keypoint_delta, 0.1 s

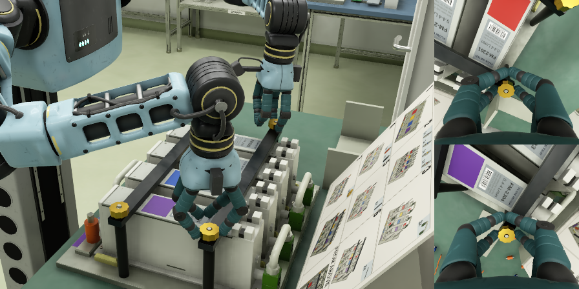R -2 480 624, -2 100 8, 98 1 19, 0, tips 19 -9 127, 19 5 126, -19 20 131, -19 -20 131. L 117 480 960, -8 100 -2, -16 0 99, 0, tips 19 8 128, 19 -4 126, -19 -20 131, -19 19 131. Base. Camera 636, 1 49 87, 100 -3 0

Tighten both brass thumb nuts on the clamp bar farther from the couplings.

R504500499517500512513500486t500500500i500499500m500481493r500518493 L501500503514499513488499518t500496498i500506497m500522491r500479491 B500500500
